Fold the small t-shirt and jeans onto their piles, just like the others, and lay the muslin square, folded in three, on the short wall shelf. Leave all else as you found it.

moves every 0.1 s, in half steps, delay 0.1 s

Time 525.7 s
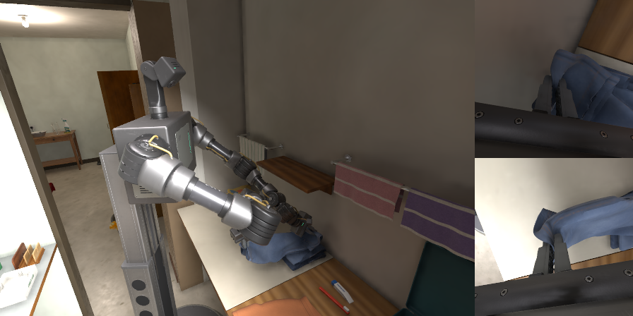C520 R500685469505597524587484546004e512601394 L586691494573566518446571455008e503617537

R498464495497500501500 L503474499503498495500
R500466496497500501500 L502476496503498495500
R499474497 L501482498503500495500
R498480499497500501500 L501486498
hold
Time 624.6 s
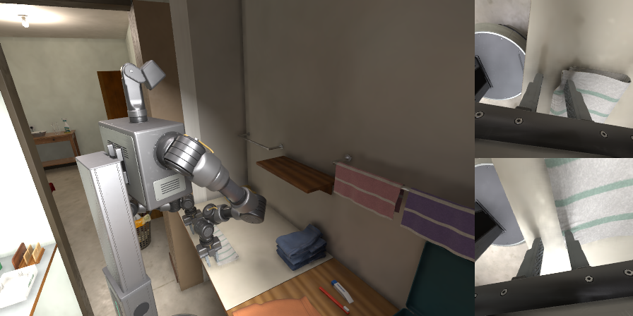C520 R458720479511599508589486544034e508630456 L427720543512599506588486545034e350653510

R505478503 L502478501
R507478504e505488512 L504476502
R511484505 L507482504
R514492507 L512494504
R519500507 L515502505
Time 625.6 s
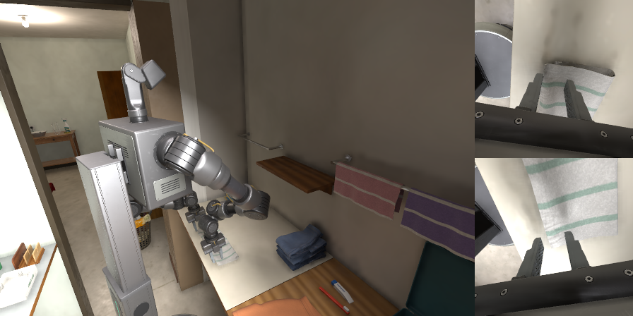C520 R464717482512599508589486544034e513627457 L432717546512599506588486545034e355654512

hold
hold
R499502497 L496502498500500500507
R499506497 L493506496500500500513
R498510499 L492510494
R498512499 L494512495
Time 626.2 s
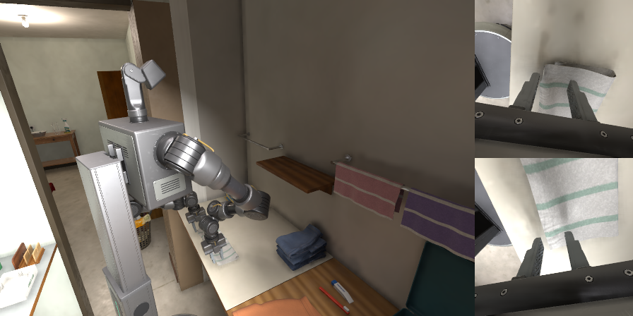C520 R464718482512599508589486544034e513627456 L431718545512599506588486545047e354653512

R496512498 L497512496
R498512499 L498510499
R500512500 L500510500
R499510502 L500510500
R500508500 L500508500
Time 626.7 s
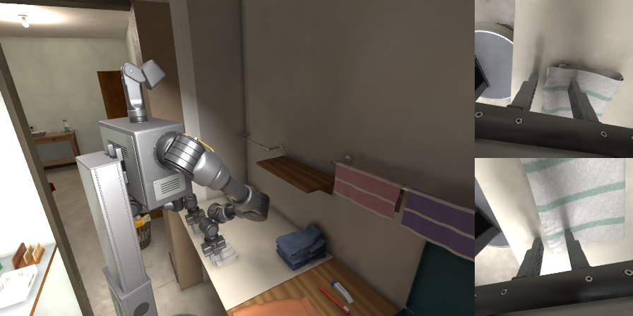C520 R464721482512599508589486544034e512628456 L431721545512599506588486545047e353653512

R500506500500500500503 L500504500500500500497
L500504500
R500506500500500500495 L502504501500500500490
R500506500 L507504504
R502506501500500500490 L511504505501500498492
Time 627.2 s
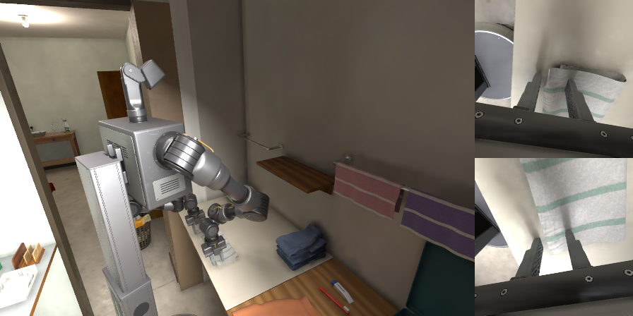C520 R464721482511599507589487544034e512628456 L430721545511599506589487545038e354653512

R505506503 L514504507
R514506507501500498495 L513504506501500498492
L514504507
R513504506501500498495 L513502506500500500490
R514504507 L514504507501500498490
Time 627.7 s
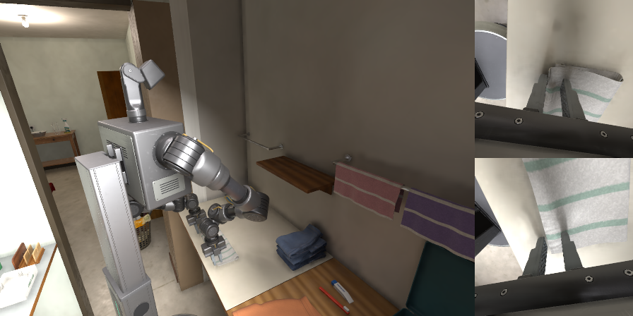C520 R464721482511599507589487545018e512628456 L433722546512599506588487545013e356654513

R514504507501500498491 L513502506501500498497
R513504506501500498491 L507502504
R507504504501500498496 L507502504500500500497
R508504502 L507502504
R506504501500500500495 L506502505
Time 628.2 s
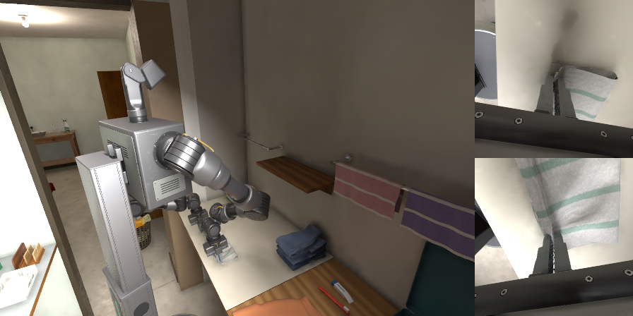C520 R466721484512599508589486544004e513627456 L435722547512599507588486544005e358654514

R510504503 L504502504500500500495
L504502504
R506506501
R504506502
hold
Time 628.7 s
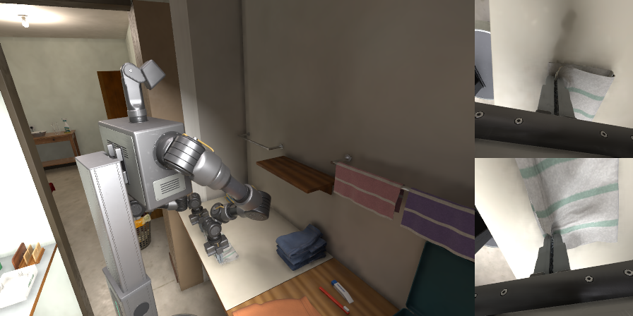C520 R467721484512599507589486544002e513626456 L436721547513599507588486544003e358654515

R506504501 L501502503
hold
hold
hold
R498504499 L496502500
R495504497 L494502499
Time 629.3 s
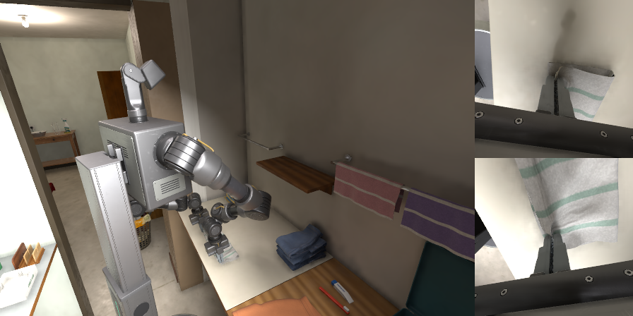C520 R468721484512599507589486544002e514626456 L436721547513599507588486544003e358654514

R493504496 L490500497
R490504493 L488500496
R487504491 L485500495
R485502490500500500514 L485498495500500500514
R486502493500500500507e493504505 L485498495500500500506
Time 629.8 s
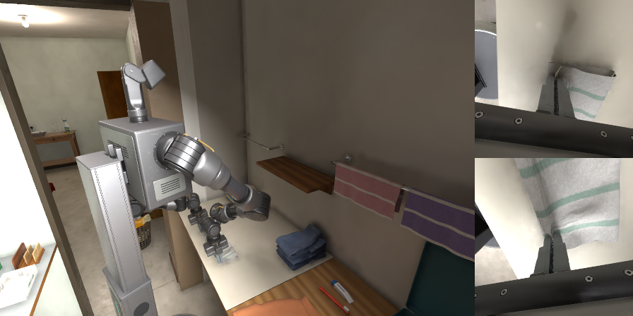C520 R466721483512599508589486544002e512628455 L434721546513599507588486544003e356654513

R487500494499500502518 L489498495500500500518
R488496496 L489496495
R487494496500500500521 L489496495500500500523
R487494496 L487496494
R486494493 L488498492
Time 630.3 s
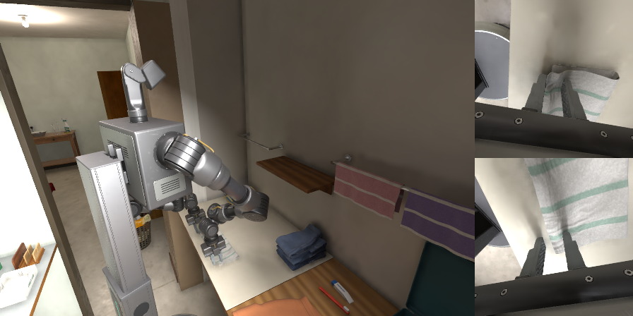C520 R463721482512599508589486544030e511628456 L431721545513599507588486544030e353653511

R487496494 L487498494
R487498494 L487500494
R487500494 L486500493
R486500493 L484500492
R487500491 L484500492
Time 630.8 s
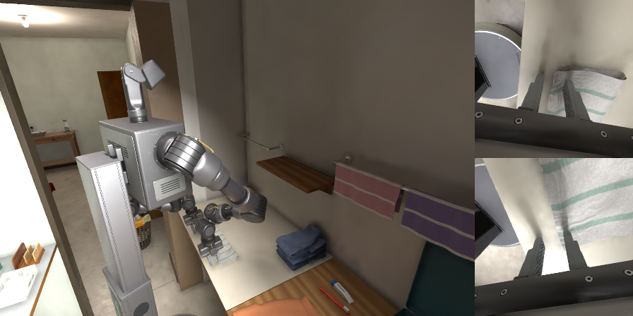C520 R460720480512599508588486544030e509630456 L428720543513599507588486544030e349653510

R487500491 L486498493
R490500493 L490498493
R493498496 L494498495499500502505
R498490499498500504500 L498492499498500504500
R502482501496500504505 L501484503497500505500
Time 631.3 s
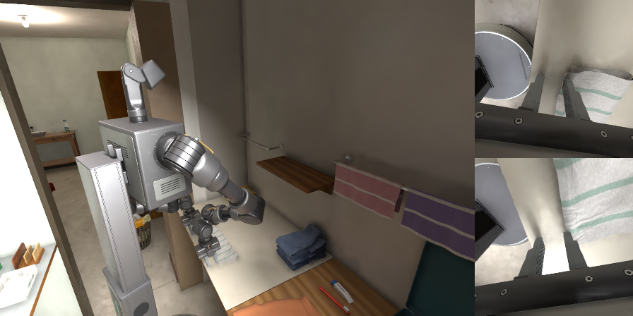C520 R457720479512599508589486544030e508631456 L425720542512599506589486544030e348653509

R508476502493500505500 L504478502497500505500
R509478504493500505503 L504478502496500507504
R513486506496500504500 L509486504496500507500
R516496508497500505500 L516496508497500505503
R521504511 L520504510498500504500
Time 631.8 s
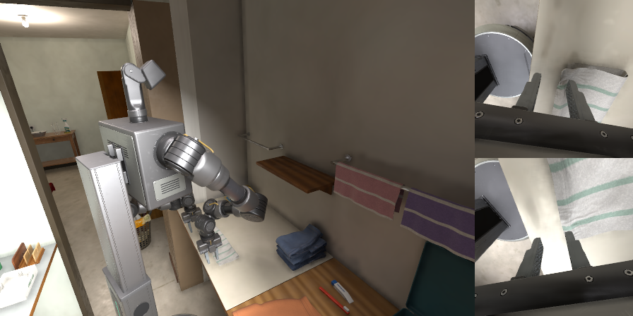C520 R459715480507600504589492545033e511628456 L426716543507600504589492545042e353653508

R523506512498500504500 L521506511498500504500
R521506511e516486499 L520506510
R515504510499500502500 L516506508499500502500
R508502506
R502502501499500502505 L504502502500500500505
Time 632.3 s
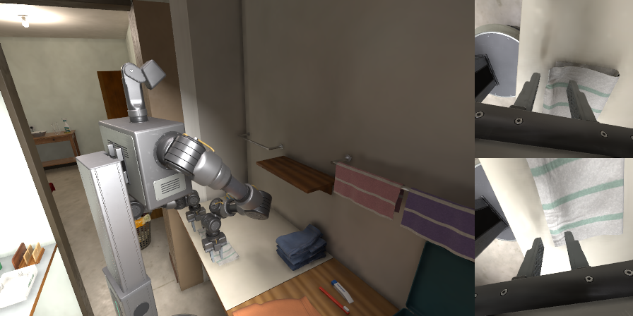C520 R464716482505600502589494545033e514626456 L431717545505600502589495545042e358654511

hold
R500500500
R500500500500500500497 L500498500500500500497
hold
hold
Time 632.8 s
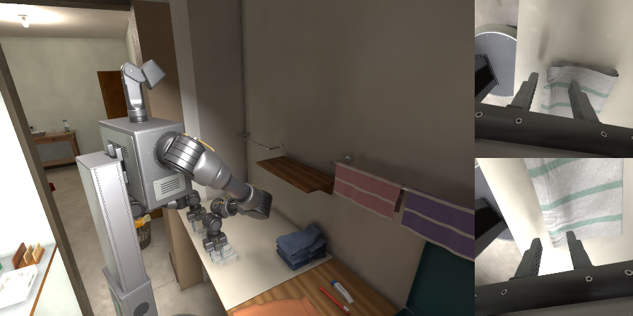C520 R464717482505600502589495545036e514626456 L431717545505600502589494545044e358654511

hold
R500504500 L500504500
R500508500 L500508500499500502497
R500512500 L500512500499500502507
R500514500499500502503 L498514499
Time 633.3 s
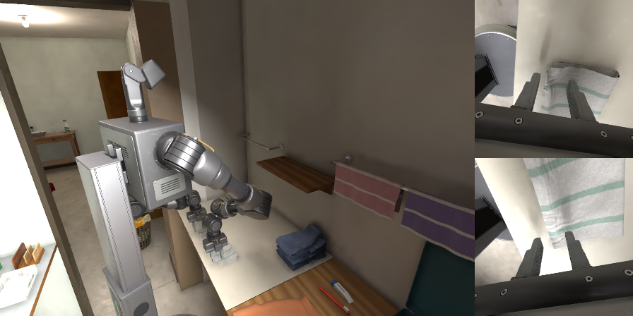C520 R464718482505600502589495545035e514626455 L431718545504600502589495545041e359654511

R502514501 L498514499
R500514500 L498512499
R501512498500500500496 L500512500
R501512498 L500512500
R500510500 L500510500
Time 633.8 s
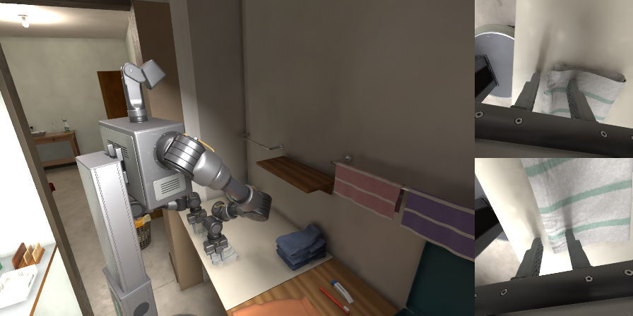C520 R464721482504600501589496545034e513627454 L431721545504600502589495545041e359654512

R500508500 L501506498500500500495
L503506499
R500506500500500500495 L504506502499500502489
R502508501 L507504504
R502508501499500502495 L505506503499500502490
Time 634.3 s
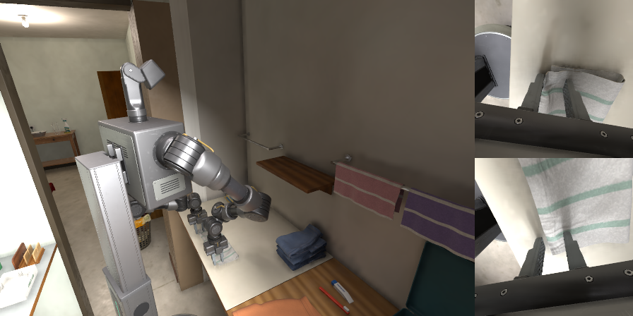C520 R464722483505600502589495545030e513627455 L431722545504600502589495545030e360654513

R504508502 L507506504
R504508502499500502493 L503506504500500500497
R505508503 L504508504
R504508502501500503494 L505508503499500502493
R505508503 L509506504
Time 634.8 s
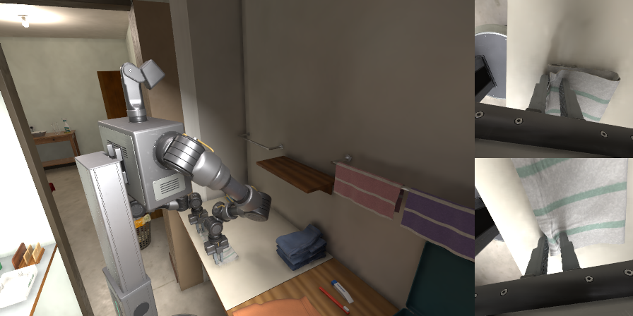C520 R465722483505600502589495545014e514627455 L433722546504600503589495545013e361654513

R506508501499500502495 L509508504497500501495
R508508502 L507508504
R508510502499500502497 L505508503500500500497
R510510503 L507508504
R508510502 L506510505
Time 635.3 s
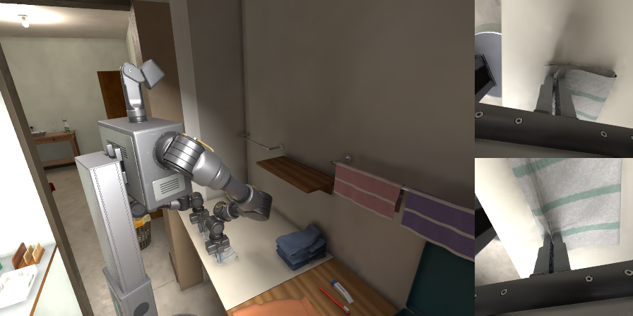C520 R466721484504600502589496546003e515626454 L434721546504600503589495545006e362654514

R510510503 L506510505
hold
R510510503 L504510504499498502490
hold
L499514502499500502500
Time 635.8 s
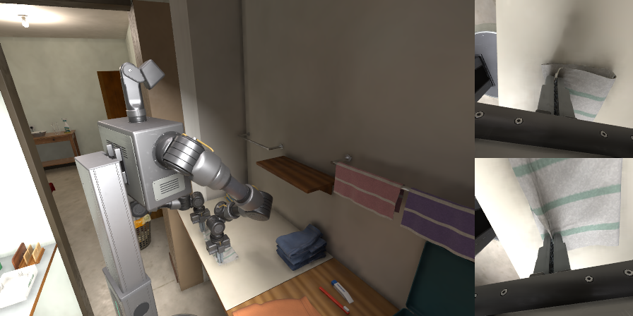C520 R467721484503600502589496545003e515626454 L436721547504600503589495545003e364654514

hold
hold
hold
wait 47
R506508501 L494512499
R505504503 L490510497
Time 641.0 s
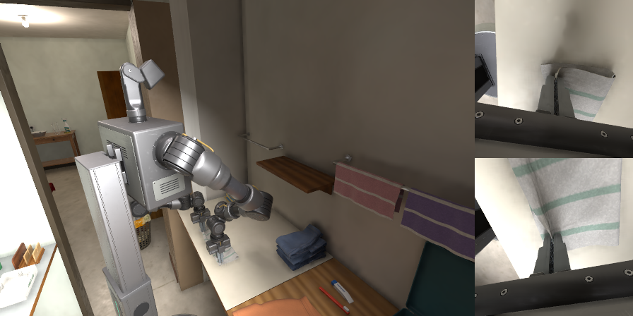C520 R467721484503600502589496545003e515626454 L436721547505600503589495545003e364654514

R504500502 L487510496
R502498501 L483506494
R501496498 L479504492
R498494499500500500506 L479504494499500502514
R495494497 L483502494499500502506
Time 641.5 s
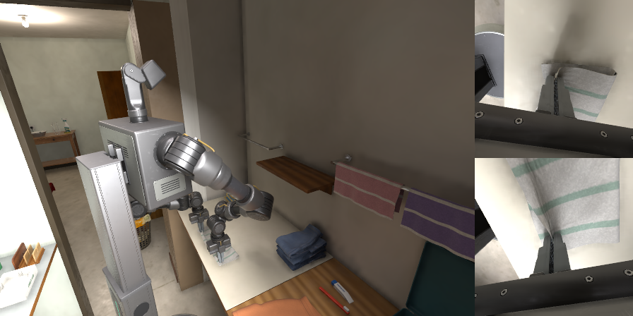C520 R468721484504600502589496545003e515626454 L433720546504600502589495545003e360654513

R492496498500500500520 L485502495499498502519
R491498496 L487500494
R488500496500500500510 L489496495500500500522
R486500493 L487496494
R484500492 L487498494
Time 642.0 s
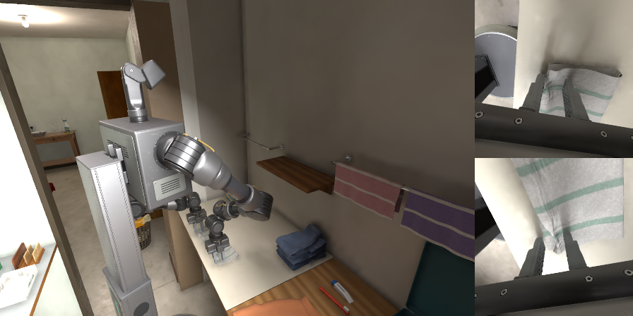C520 R465720483504600502589496545030e514626454 L429720544504600502589496545030e358654511

R485500490 L487500494
R484502492 L487500494
R483502489e492506507 L486502493
R481500488 L486500493
R482500491 L486500493
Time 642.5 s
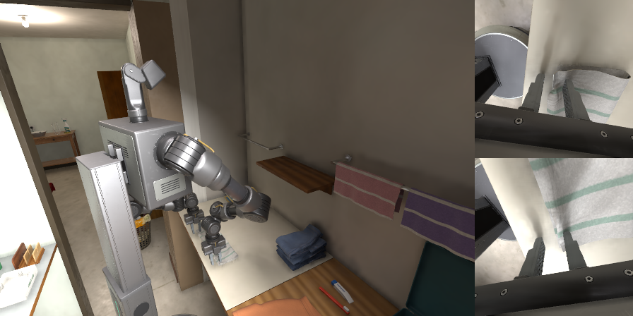C520 R461720480504600502589496545030e512628455 L426720543504600502589496545030e354654509

R483500494 L486500493
R487500494 L489502495
R491498496 L493500496
R498490499 L500488500
R505478503 L506478501
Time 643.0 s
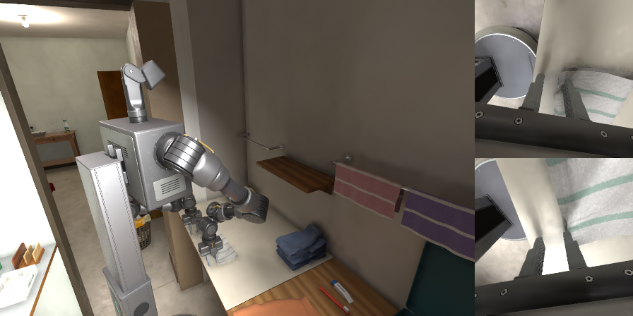C520 R458719479504600502589496545030e511629455 L424719541504600502589496545030e352654508

R514470507 L514468507
R518470509 L520470510500500500504
R525480512 L526478515
R532492516499500502505 L532490516499500502500
R544498524498500504500 L542498523497500505500
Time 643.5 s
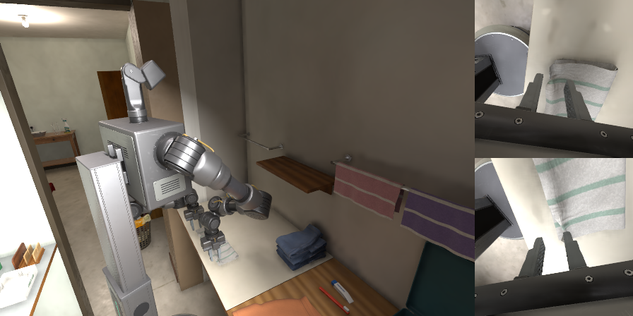C520 R463714482503600502589496545030e515625456 L429713544504600502589496545034e358654509

R555500529497500505504 L553498529497500505500
R563500531497500505500 L558498531496500507500
R566500533496500507500e533466496 L561500530496500507500
R563500531496500507500 L560500528496500507505
R560498532497500505500 L558500527497500505500
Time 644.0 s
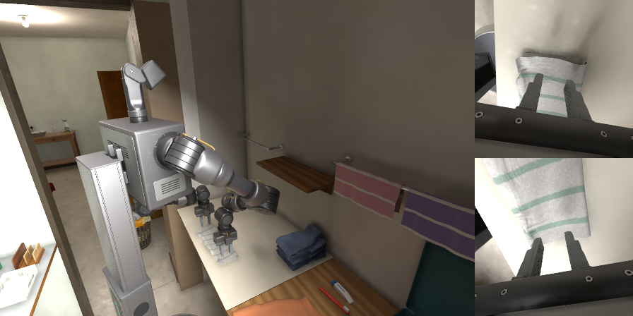C520 R478714489498600499589502545034e523618455 L443713551498600499589503545034e375653517

R550500525497500505500 L548500524498500504500
R538500519 L537500516498500504497
R521500508499500502505 L521498508
hold
hold
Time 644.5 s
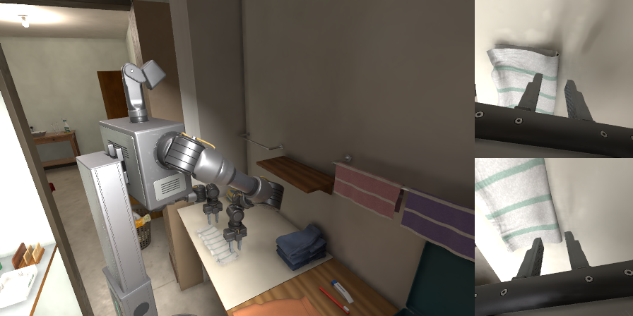C520 R486713493496600497589505545035e525615454 L451713555495600498589506545036e384651522

hold
R498500499500500500497
hold
hold
R500500500
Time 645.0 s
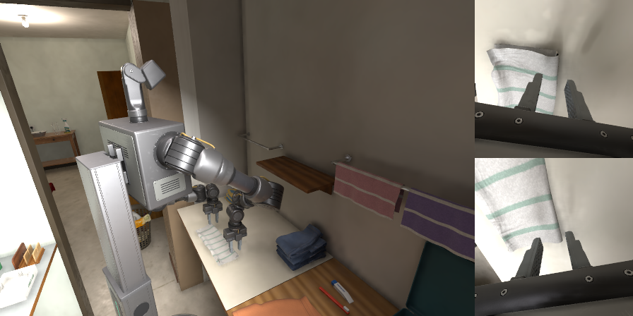C520 R486713493496600497589505545036e525615454 L451713555495600498589505545036e384651522

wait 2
R501504503499500502500 L498506499500494500505
R500510504499500502505 L496510498499490502503
R500514504498500504500 L495516497500486504500
R500514504498500504500 L497516496500484504503
R500516504498500504497 L496518498500484504500
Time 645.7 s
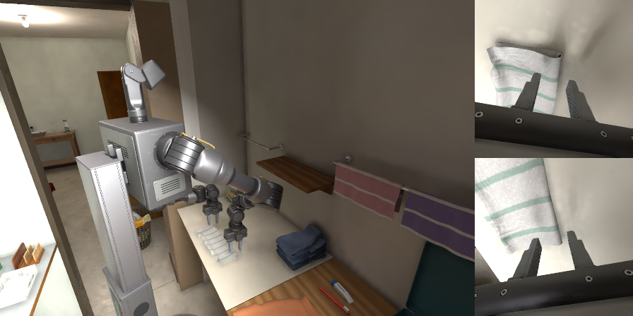C520 R486715494494600496589507545041e524616455 L450715554494600497586507551039e384651523

R496516503 L496516498499488502500
R497516501 L496514498499494502500
R498514499 L499514497
R499514497 L501514498
R501512498 L500514500
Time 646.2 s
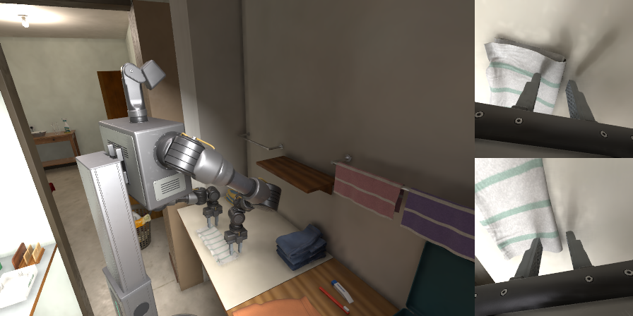C520 R485719494493600496589508545038e522618455 L450719554492600496582509557039e385651523

R500512500 L500512500
R500510500 L500512500
R498510499 L498510499
R498506499500500500503 L497506501500500500503
R498504499499500502503 L497506501500500500503
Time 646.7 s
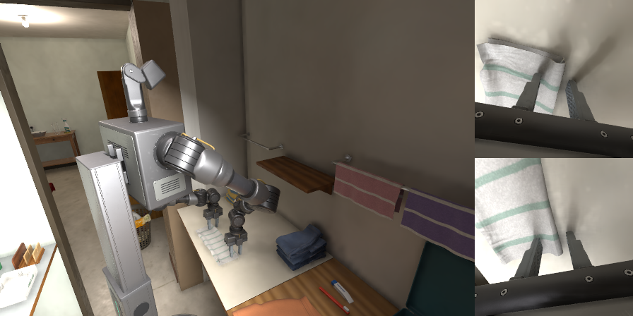C520 R485722494493600496589508545038e521619455 L450722554492600496582508557039e385651523

R496504498499500502493 L496506498500500500492
R498506499 L496506498
R495506497500500500493 L493504496499500502494
R491506496 L489504495
R489506495499500502493 L489504495499500502491
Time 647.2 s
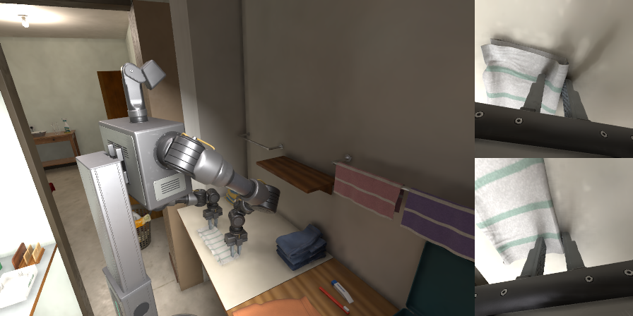C520 R485722494493600496589508545026e521619455 L449722554493600497582508557026e384651523

R489504495 L489504495
R493506496500500500495 L493504496499500502495
R493506496 L493504496
R493506496500500500494 L491504496499500502494
R491506496 L491504496
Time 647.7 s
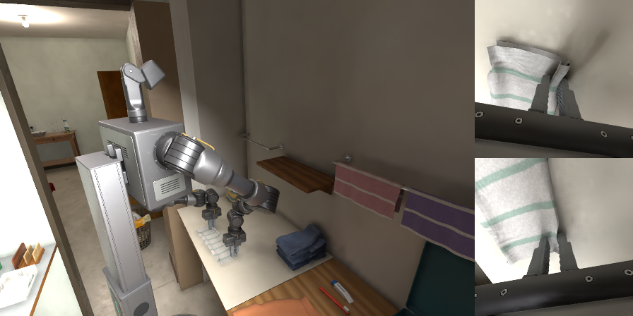C520 R483722493492600496589509545010e521620455 L448722553493600496582508557011e383652522

R492506494500500500497 L491504496
R492506494 L491504496
R494508495 L491504496500500500495
R494506495 L493504496
R494506495 L492504498500500500495
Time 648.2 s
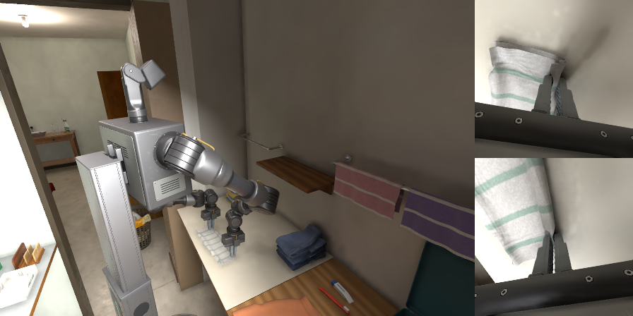C520 R482721493493600496589508545005e521620455 L446722552493600496582508557009e382652521

L494504499500500500495
R497506496
hold
L497504501501500503500
hold
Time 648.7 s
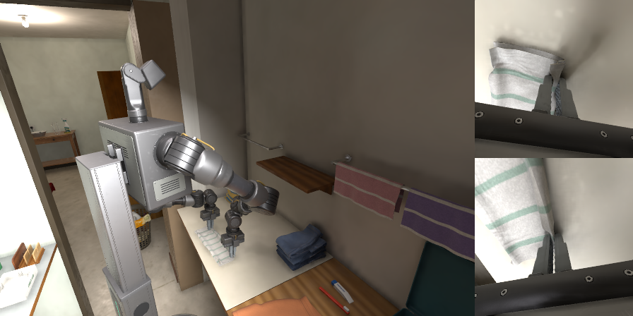C520 R481721492493600496589508545005e521620454 L446722551493600496582508557009e381652521

hold
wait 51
R501498498503498499500 L498498499501500498500
R504490500504498497500 L500490500502500496500
R510480503505496494500e513484500 L502480501504500493500
R513472506506494492500 L505472503506500492500
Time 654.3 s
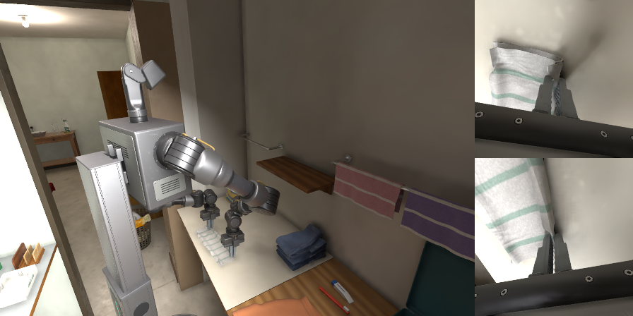C520 R482720492494600497589507546005e522619454 L446720551494600497582507557008e380653520

R513468506509494491500 L507468504507500490500
R512466508509494491500 L509466504507500490500
R516466508509492491500 L509466504504500491500
R518464509508492493500 L509464504504498491500
R521466511508492493500 L511464505506498492500
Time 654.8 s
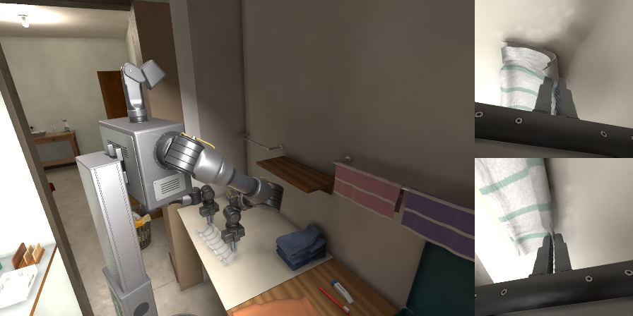C520 R485712494501600505586497551005e526615453 L448712552502600502582497557008e376653519

R524462514511492492500 L513460506506496492500
R531462518511490492500 L515458510507496490500
R536458522511488492500 L519454512505492489500
R540456527512486490500 L521454513507492490500
R544452529512486490500e528460498 L525450512507490490500e509500509
